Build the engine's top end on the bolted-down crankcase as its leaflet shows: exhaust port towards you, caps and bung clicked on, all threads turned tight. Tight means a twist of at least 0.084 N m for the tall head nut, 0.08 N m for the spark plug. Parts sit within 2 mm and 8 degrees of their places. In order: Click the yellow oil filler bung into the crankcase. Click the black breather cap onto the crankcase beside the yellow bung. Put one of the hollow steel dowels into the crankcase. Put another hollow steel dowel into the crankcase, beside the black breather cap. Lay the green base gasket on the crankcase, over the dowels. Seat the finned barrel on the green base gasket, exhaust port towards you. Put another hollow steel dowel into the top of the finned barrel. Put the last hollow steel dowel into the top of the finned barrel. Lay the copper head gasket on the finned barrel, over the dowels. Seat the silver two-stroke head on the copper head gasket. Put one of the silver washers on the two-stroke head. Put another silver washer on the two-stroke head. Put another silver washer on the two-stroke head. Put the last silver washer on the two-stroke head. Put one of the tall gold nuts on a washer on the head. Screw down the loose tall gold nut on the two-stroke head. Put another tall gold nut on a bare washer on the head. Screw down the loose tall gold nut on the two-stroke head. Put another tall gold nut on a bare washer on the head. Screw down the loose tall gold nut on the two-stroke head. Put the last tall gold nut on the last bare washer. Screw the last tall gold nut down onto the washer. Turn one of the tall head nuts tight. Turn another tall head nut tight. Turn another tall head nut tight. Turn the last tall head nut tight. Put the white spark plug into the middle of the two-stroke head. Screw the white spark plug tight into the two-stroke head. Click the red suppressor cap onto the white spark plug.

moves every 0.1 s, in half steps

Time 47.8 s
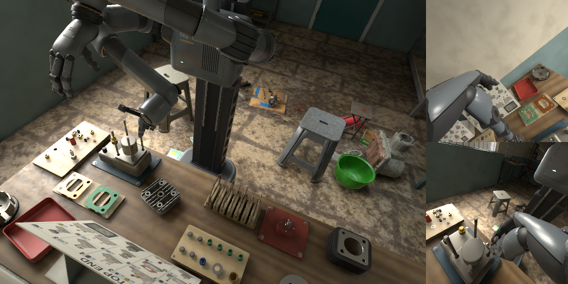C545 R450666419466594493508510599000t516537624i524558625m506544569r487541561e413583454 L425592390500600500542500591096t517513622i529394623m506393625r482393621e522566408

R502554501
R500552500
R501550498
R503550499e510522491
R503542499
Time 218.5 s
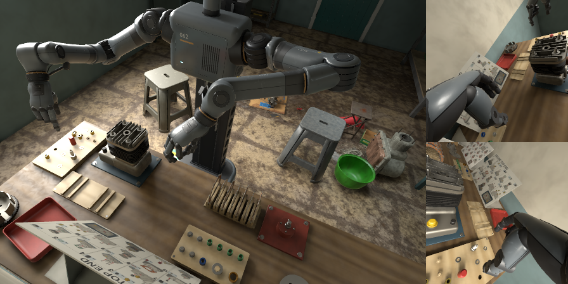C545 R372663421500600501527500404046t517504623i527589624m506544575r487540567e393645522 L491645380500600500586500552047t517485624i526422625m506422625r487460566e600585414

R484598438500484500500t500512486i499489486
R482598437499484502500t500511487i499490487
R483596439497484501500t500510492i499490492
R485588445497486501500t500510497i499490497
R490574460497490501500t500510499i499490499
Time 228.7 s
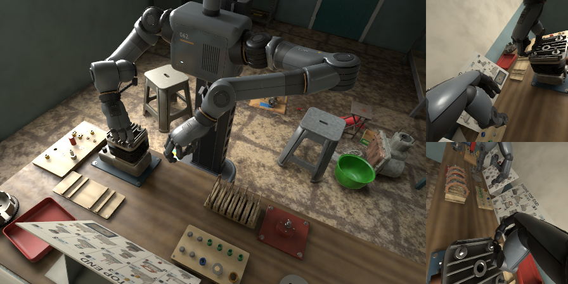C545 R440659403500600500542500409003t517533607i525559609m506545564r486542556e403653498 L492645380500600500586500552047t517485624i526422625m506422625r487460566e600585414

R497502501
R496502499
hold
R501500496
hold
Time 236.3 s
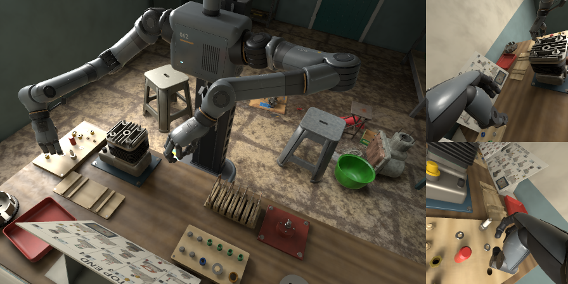C545 R364698420500600500542500409009t517529608i525564609m506544574r487540566e399651514 L491645380500600500586500552047t517485624i526422625m506422625r487460566e600585414

R504522506
R504530506
R501528503
R502526501
R500522500
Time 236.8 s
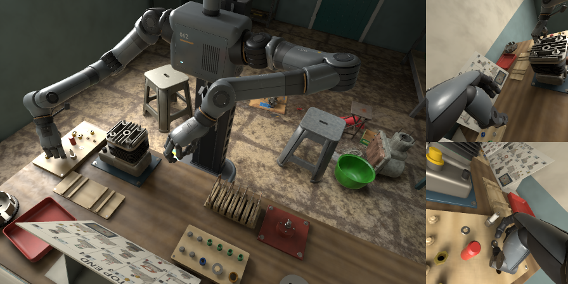C545 R365705421500600500542500409009t517529608i525564609m506544574r487540566e400653515 L491645380500600500586500552047t517485624i526422625m506422625r487460566e600585414

R500514500
hold
L500500500
hold
Rt501502500i500498500
Rt500504500i499495500
hold
Ri500495500
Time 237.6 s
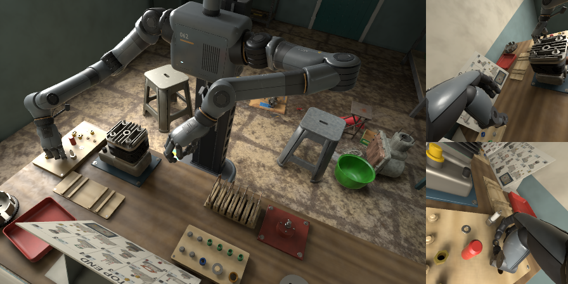C545 R365707421499600500542500409004t517532607i525560609m506544574r487540566e400654514 L492645380500600500586500552047t517485624i526422625m506422625r487460566e600585414

Rt500502500i499495500
Rt500499500i500499500
Rt501501499i500497498m500500498r500500498
Rm500500497r500500497
Rt501504499i500496498
R499502504m500500497r500500497
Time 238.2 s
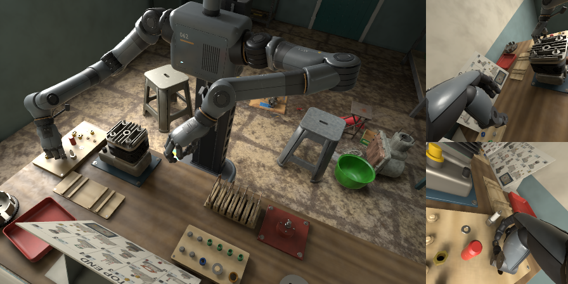C545 R365707420499600500542500409003t517531607i525558608m506544572r487540564e400654514 L492645380500600500586500552047t517485624i526422625m506422625r487460566e600585414

hold
Rm500500497r500500497
hold
Rm500500497r500500497
R499496502
R499488502m500500497r500501498
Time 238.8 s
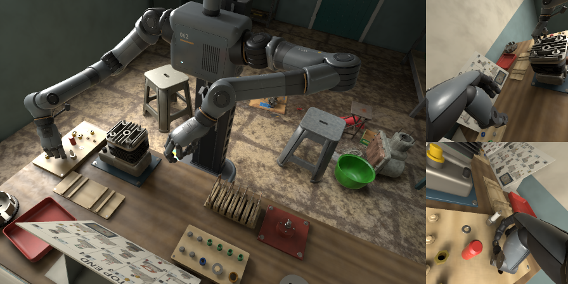C545 R365707421499600500542501409003t517532607i525558609m506544567r487540559e400653515 L492645380500600500586500552047t517485624i526422625m506422625r487460566e600585414

hold
R501496498
hold
hold
R500484500t501505498i500495498r500501500
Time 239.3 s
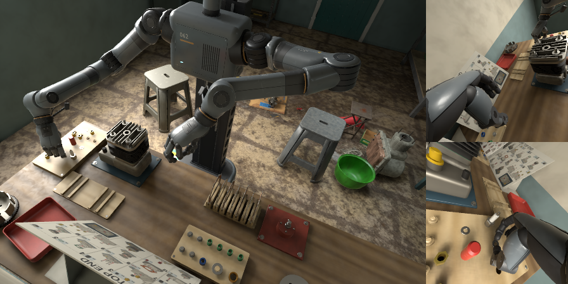C545 R365705421499600500542500409003t517531608i525558609m506544565r487541558e400653515 L492645380500600500586500552047t517485624i526422625m506422625r487460566e600585414

R500468500t501508497i499493497
R504456501t501510496i499491496m500501499r500501499
R510446502t502510496
R521426502t502510496i499490495m500501499
R534408501i499490494m500500499r500501499e493492512
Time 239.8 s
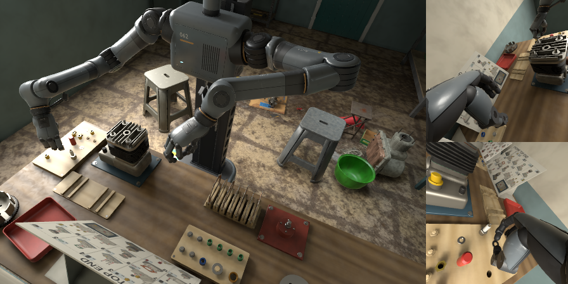C545 R367691420499600500542500409003t516532608i525558610m506545564r487542557e398651517 L491645380500600500586500552047t517485624i526422625m506422625r487460566e600585414

R547400501
R556398501
R572414503
R587432502
R603452502
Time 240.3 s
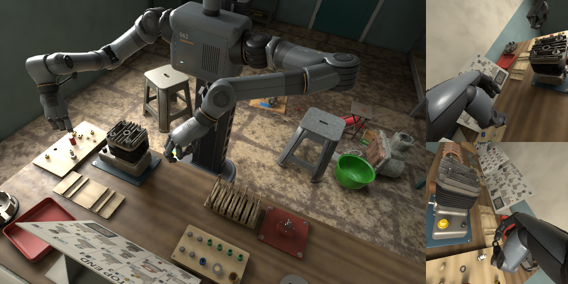C545 R385667420499600500542500409003t516532608i525558610m506545564r486543557e397649521 L492645380500600500586500552047t517485624i526422625m506422625r487460566e600585414

R613466502502502501500
R620474502 L500500500
R625476500
R625478500e514518480
R625478500499498497500e514518469
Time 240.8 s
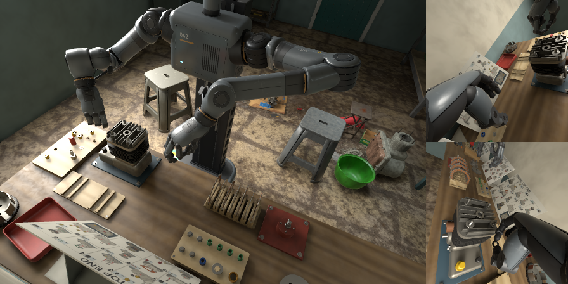C545 R418659420498600501541501409003t516532608i525558609m506545564r486543557e400653519 L491645380500600500586500552047t517485624i526422625m506422625r487460566e600585414

R622476501e511512461
R615478503e509508456
R592482500e510506459
R566490501
R539506500
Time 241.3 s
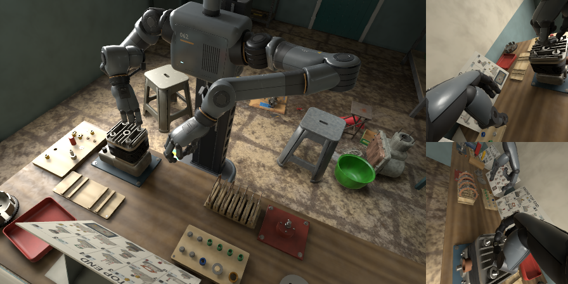C545 R444655420499600500542501409003t516532608i525558609m506545564r486543557e402655509 L492645380500600500586500552047t517485624i526422625m506422625r487460566e600585414

R514516501
R501512503t503511495
R497504501
hold
hold
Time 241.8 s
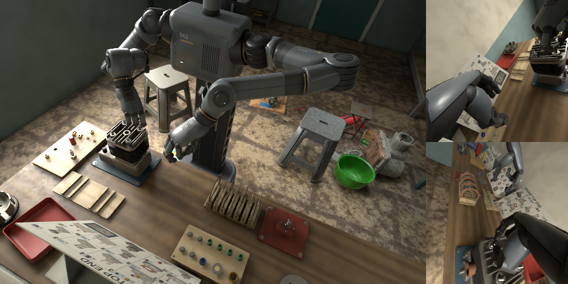C545 R447657420500600500542500409003t516532608i525558609m506545564r486543557e403656509 L491645380500600500586500552047t517485624i526422625m506422625r487460566e600585414

hold
R500500500
R501502498
R504504495
R505506493
R502506494
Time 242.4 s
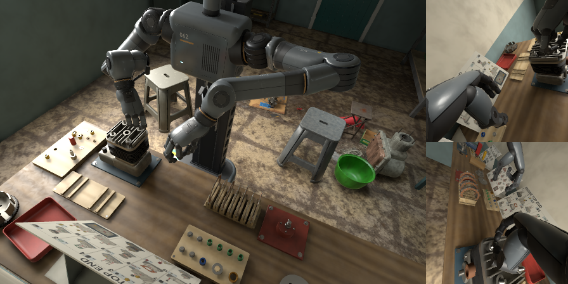C545 R448658419499600500542501409003t516532608i525558609m506545564r486543557e403656509 L491645380500600500586500552047t517485624i526422625m506422625r487460566e600585414

R500506496
R500504496
R500504496
R499504497
hold
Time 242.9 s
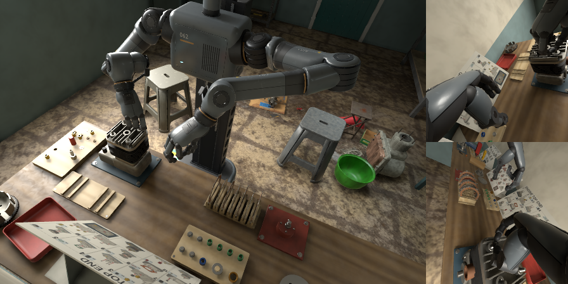C545 R448659418500600500542500409003t516532608i525558609m506545564r486543557e403656509 L491645380500600500586500552047t517485624i526422625m506422625r487460566e600585414

R500504500
R500504500
R500504500
hold
hold
hold
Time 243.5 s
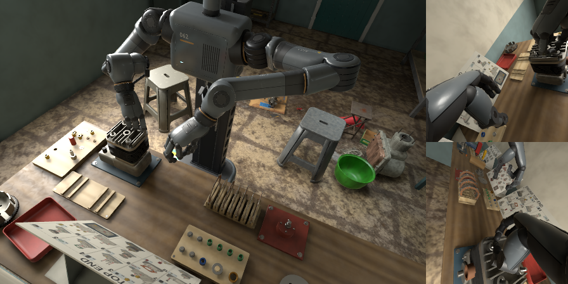C545 R448660418499600500542500409003t516532608i525558609m506545564r486543557e404656509 L491645380500600500586500552047t517485624i526422625m506422625r487460566e600585414

R500504500
R502510501
R502512501
R500508500
R500504500
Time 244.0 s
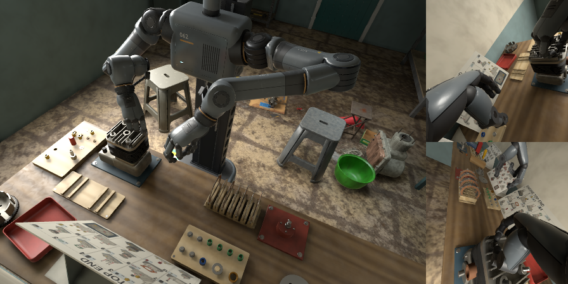C545 R448662418499600500542501409003t516532608i525558609m506545564r486543557e404657510 L491645380500600500586500552047t517485624i526422625m506422625r487460566e600585414

R500502500
hold
hold
Rt503508496i500493496
Rt501503499i500497499
Rt500499500i500501500
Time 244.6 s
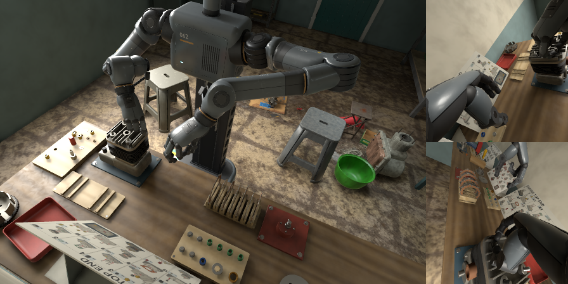C545 R448662418499600500542501409003t517531608i525558610m506545564r486543557e404657511 L491645380500600500586500552047t517485624i526422625m506422625r487460566e600585414

Rt500498500
Rt500497500i500503500
Rt500495500i501506500m500499503r500499502
Rt500498500m500500506r500499505
Rm500500506r500499505
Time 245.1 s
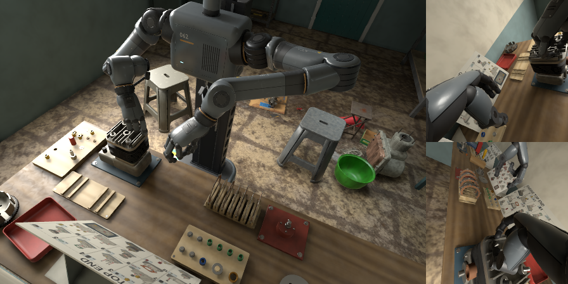C545 R448662418499600500542501409009t517527608i525563609m506544566r487542559e404657511 L491645380500600500586500552047t517485624i526422625m506422625r487460566e600585414

Rm500500506r500499505
Rm500500505r500499505
Rm500499504r500499504
Rm500500503r500499503
hold
hold
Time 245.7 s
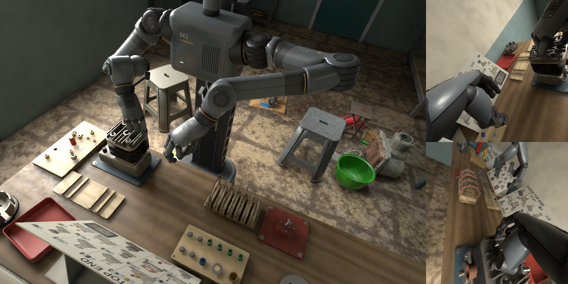C545 R448662418499600500542501409009t517528608i526564609m506544574r487541566e404657511 L491645380500600500586500552047t517485624i526422625m506422625r487460566e600585414

R500484500
R497470501
R484470502500490500500
R465478506502478501500
R436492509502462501500
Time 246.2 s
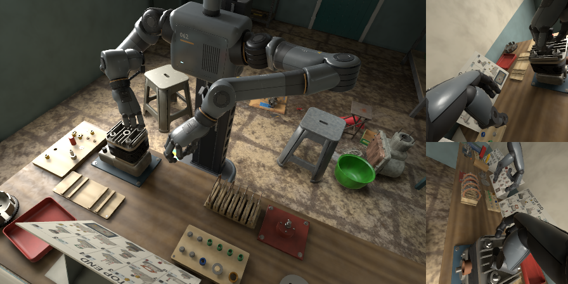C545 R444656419499600501549501413010t517528608i526564609m506544575r487540566e401654509 L492645380500600500586500552047t517485624i526422625m506422625r487460566e600585414

R411506514502446501500e480480522
R390514517500434500500e479476515
R379516518501428498500e474470500
R377516518503424499500e465454486
R379518517502424501500e449424482
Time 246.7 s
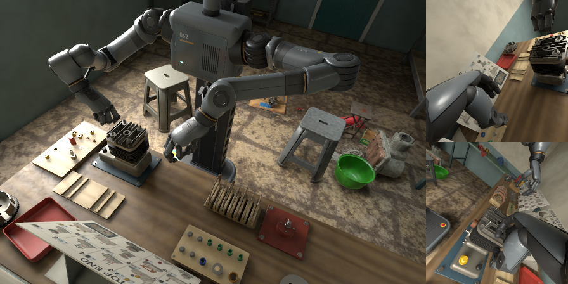C545 R415659424500600500590500457010t517528608i526564609m506544575r487540566e394646511 L491645380500600500586500552047t517485624i526422625m506422625r487460566e600585414

R386526515502430501500e449414482
R397538515502438501500e461422478
R416560512500446500500e475438477
R430580509500458500500e489464474
R445598508502468501500e498484473
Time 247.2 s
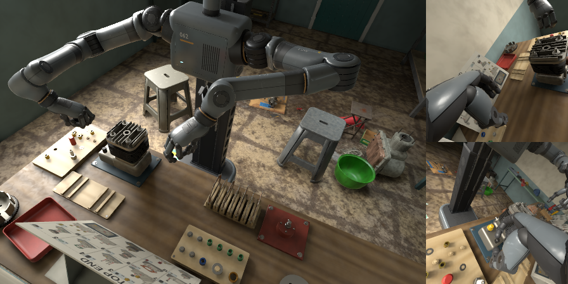C545 R390670428500600500600500507010t517528608i526564609m506544575r487540566e385628505 L491645380500600500586500552047t517485624i526422625m506422625r487460566e600585414

R459606505499474502500e507506473
R473594504499482502500
R486572503499490502500
R493552501
R498536499499498502500
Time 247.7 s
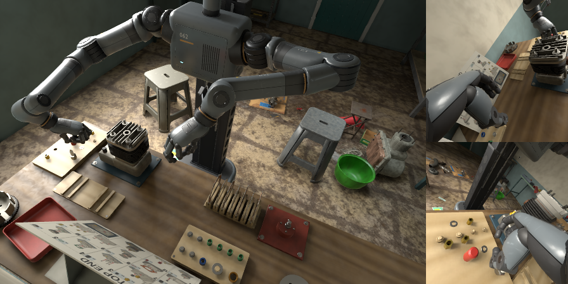C545 R381695429500600501597500525010t517528608i526564609m506544575r487540566e388632499 L491645380500600500586500552047t517485624i526422625m506422625r487460566e600585414

R502520501
hold
hold
hold
R497510501
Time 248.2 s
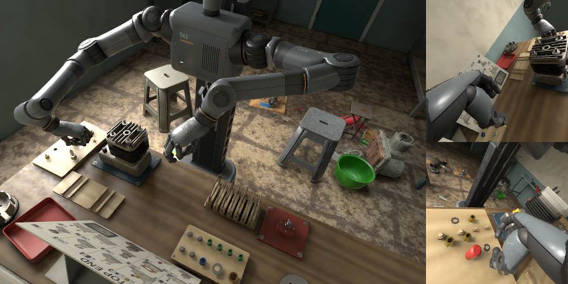C545 R382698429499600501597500525010t517528608i526564609m506544575r487540566e389633499 L491645380500600500586500552047t517485624i526422625m506422625r487460566e600585414

R496522505498502499500
R496530505
R497530503
R499528502
R500522500
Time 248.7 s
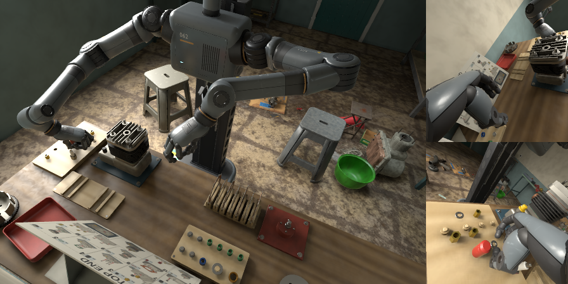C545 R381705430500600500597500525010t517528608i526564609m506544575r487540566e390636498 L491645380500600500586500552047t517485624i526422625m506422625r487460566e600585414

R501512498
R500504500t501500500
hold
hold
Rt500505500i499495500
hold
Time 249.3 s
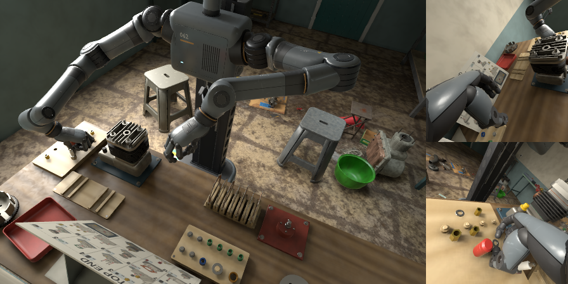C545 R381707430500600500597500525006t517530607i525562609m506544575r487540566e391636498 L492645380500600500586500552047t517485624i526422625m506422625r487460566e600585414

Rt500504500
Ri500495500
Rt500496500i500499500
Rt500499499i500498499m500500499
Rt500501499i500498498m500500497r500500497
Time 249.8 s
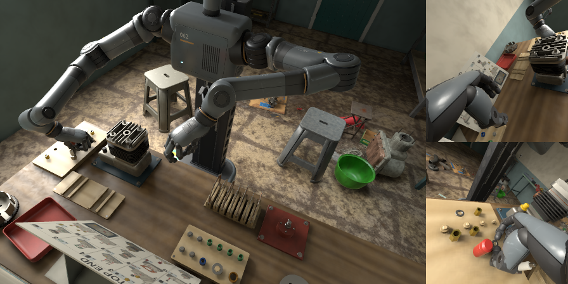C545 R381707430500600500597500525004t517531607i525558608m506544574r487540566e391636498 L492645380500600500586500552047t517485624i526422625m506422625r487460566e600585414

Rt501503499i500497499
Rt500503500m500500497r500500497
R499502502m500500497r500500497
Ri499496499m500500497r500500497
Rm500500497r500500497
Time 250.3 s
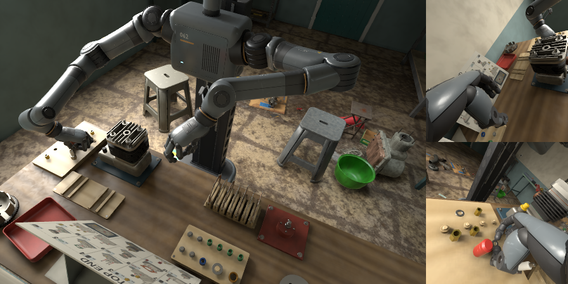C545 R381707430499600500597501525004t517531607i525558609m506544569r487540561e390636498 L492645380500600500586500552047t517485624i526422625m506422625r487460566e600585414

hold
R497500501t501504499m500500497r500501498
R497492501
R500488500
R500492500
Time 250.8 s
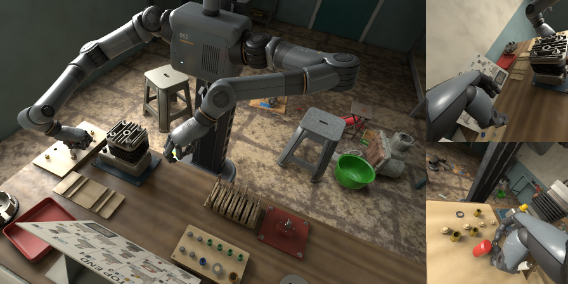C545 R380705430499600500597501525003t517531608i525558609m506544566r487541559e390636498 L491645380500600500586500552047t517485624i526422625m506422625r487460566e600585414

hold
R501500498
hold
R500492500t501506498i500494497m500500499r500501499
R500476500t501509496i499491495
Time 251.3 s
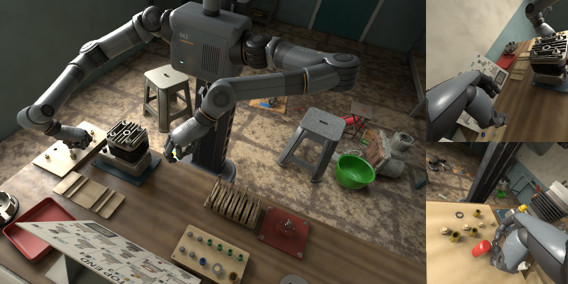C545 R380704430499600500597500525003t517531608i525558609m506544566r487542558e390636498 L491645380500600500586500552047t517485624i526422625m506422625r487460566e600585414

R502462501m500501498r500501498
R501452503t501511496i499490495
R504446500
R512444496m500500499
R528438490e489478506
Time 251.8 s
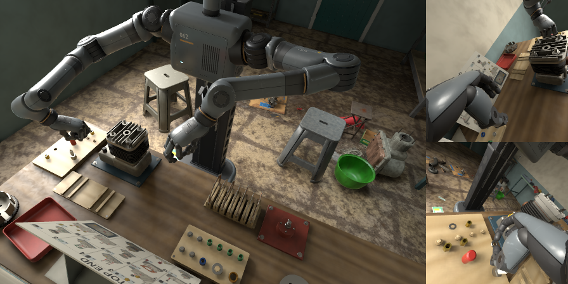C545 R383690430499600500597501525003t517531608i525557610m506545564r486543557e387632501 L491645380500600500586500552047t517485624i526422625m506422625r487460566e600585414

R549428479e491478501
R568426471e497484492
R577430468
R585432465500500500500
R593430462
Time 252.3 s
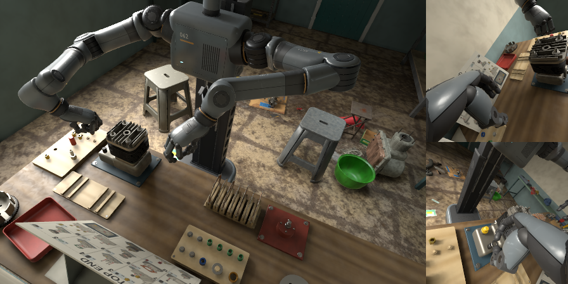C545 R403670420499600500597501525003t517531608i525557610m506545563r486543557e386627498 L491645380500600500586500552047t517485624i526422625m506422625r487460566e600585414

R594428460
R593428462
R582440468
R561456477
R536480484
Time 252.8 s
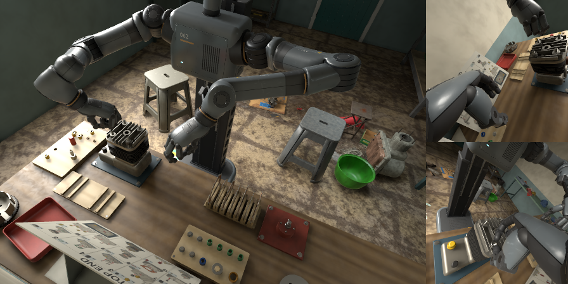C545 R424655411499600500597501525003t517531608i525557610m506545563r486543557e390625487 L492645380500600500586500552047t517485624i526422625m506422625r487460566e600585414

R516504493
R503514499
hold
R500502500
hold
R503500499
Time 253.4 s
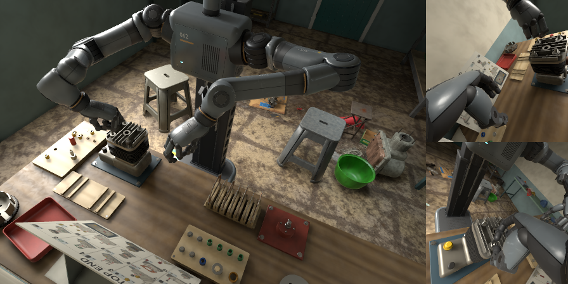C545 R425656411500600500597500524003t517531608i525557610m506545563r486543557e390626486 L491645380500600500586500552047t517485624i526422625m506422625r487460566e600585414

R504502500
R507506499
R508508497
R505506498
R505506498
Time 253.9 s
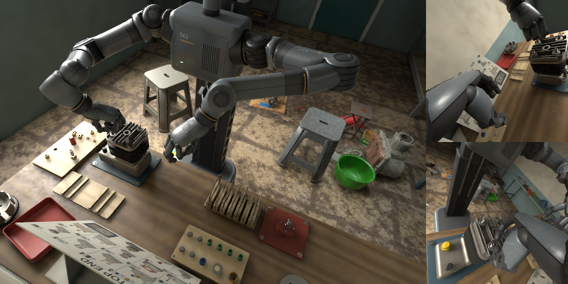C545 R426658410500600500597500525003t517531608i525557610m506545563r486543557e391627485 L491645380500600500586500552047t517485624i526422625m506422625r487460566e600585414

R504506500
R503504499
R503502499
R502502501
R502502501
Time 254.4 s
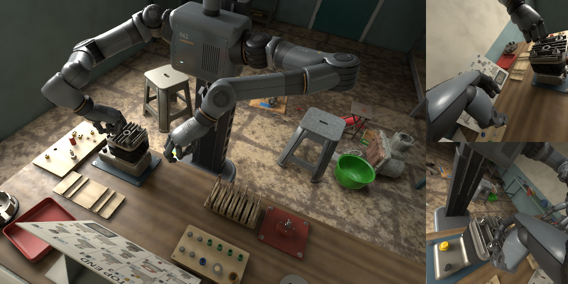C545 R427659410500600500597500525003t517531608i525557610m506545563r486543557e391627485 L491645380500600500586500552047t517485624i526422625m506422625r487460566e600585414

R500504500
R500504500
Re497494501
R499502502
hold
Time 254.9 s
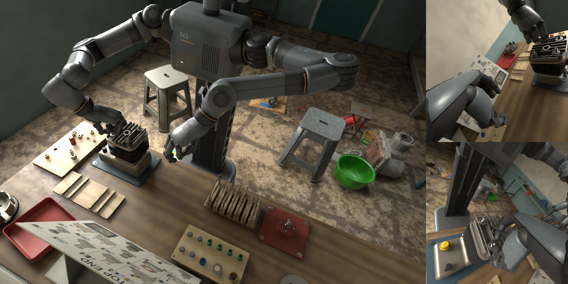C545 R427660410500600500597500525003t517531608i525557610m506545563r486543557e391627485 L491645380500600500586500552047t517485624i526422625m506422625r487460566e600585414

R500500500
hold
R500502500
R500506500
R500508500
R500510500t503511494
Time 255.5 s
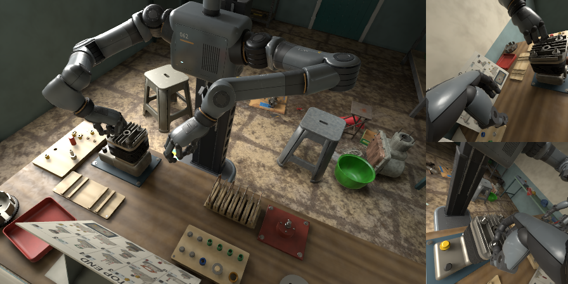C545 R427661410500600500597500525003t517531608i525557610m506545563r486543557e391627485 L491645380500600500586500552047t517485624i526422625m506422625r487460566e600585414

R500508500
hold
hold
Rt501508496i499492495
Rt501503499i500497499
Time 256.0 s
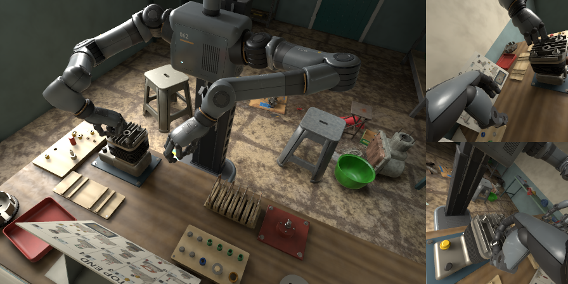C545 R427662410500600500597500525003t517531608i525557610m506545563r486543557e391628485 L491645380500600500586500552047t517485624i526422625m506422625r487460566e600585414

Rt500499500i500501500
Rt500498500i500502500
Rt500497500i500503500
Rt500495500i501507500m500499503r500499502
Rt500498500m500499507r500499505
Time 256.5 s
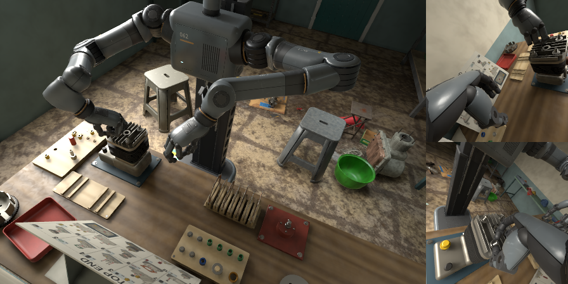C545 R427662410500600500597500525008t517528608i525561610m506545564r486542557e391628485 L491645380500600500586500552047t517485624i526422625m506422625r487460566e600585414

Ri500504499m500498507r500499505
Ri500501499m500500507r500499506
Rt500501499m500500505r500499505
Rr500499504
Rm500500502
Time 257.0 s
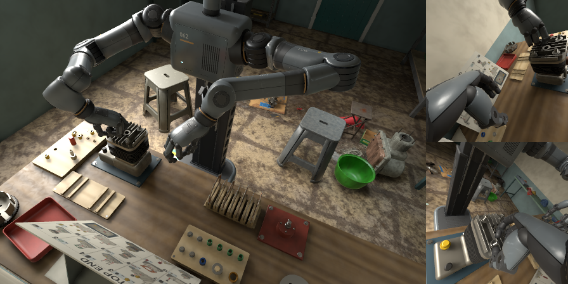C545 R427662410500600500597500525009t517528607i526564609m506543574r487540566e391628485 L491645380500600500586500552047t517485624i526422625m506422625r487460566e600585414

Rr500500501
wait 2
R500486500
R499474502500498500500
R493474508500492500500
R483484517500484500500e488476504
